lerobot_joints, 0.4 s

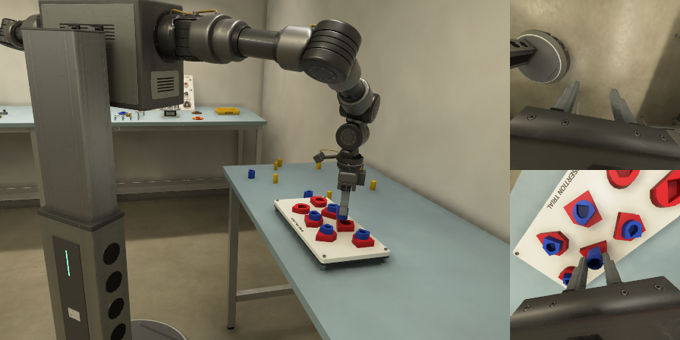R joints 91 105 -123 101 -58 -6 -16, 196 -662 945, 0 0 -100, 98 19 0, 28. L joints 89 78 -109 122 -74 -10 75, 344 480 1005, 0 0 -100, 84 54 0, 56. Torso joints 887. Base. Camera -783 -839 1357, 86 40 -31, 43 -90 4
{"right_j1.pos": 91.2, "right_j2.pos": 104.8, "right_j3.pos": -123.2, "right_j4.pos": 101.0, "right_j5.pos": -58.3, "right_j6.pos": -6.3, "right_j7.pos": -16.2, "right_grip.pos": 25, "left_j1.pos": 89.2, "left_j2.pos": 78.0, "left_j3.pos": -108.8, "left_j4.pos": 121.7, "left_j5.pos": -73.6, "left_j6.pos": -10.3, "left_j7.pos": 74.8, "left_grip.pos": 51, "t1.pos": 887.1, "forward.pos": 0.0, "left.pos": 0.0, "turn_left.pos": 0.0}

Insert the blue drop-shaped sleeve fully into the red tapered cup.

{"right_j1.pos": 90.9, "right_j2.pos": 103.7, "right_j3.pos": -124.6, "right_j4.pos": 98.6, "right_j5.pos": -56.4, "right_j6.pos": -5.2, "right_j7.pos": -17.3, "right_grip.pos": 22, "left_j1.pos": 89.2, "left_j2.pos": 78.0, "left_j3.pos": -108.8, "left_j4.pos": 121.7, "left_j5.pos": -73.5, "left_j6.pos": -10.3, "left_j7.pos": 74.8, "left_grip.pos": 51, "t1.pos": 887.1, "forward.pos": 0.0, "left.pos": 0.0, "turn_left.pos": 0.0}
